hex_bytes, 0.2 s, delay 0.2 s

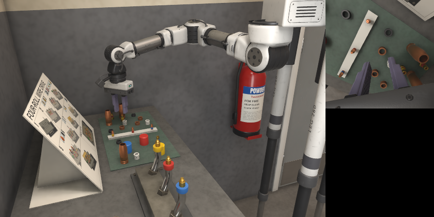R -183 403 980, 1 100 -1, -89 1 47, 32. Base. Camera 494, -1 38 92, 100 3 0

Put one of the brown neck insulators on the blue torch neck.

7FD7FA88C800800800B4B800800800
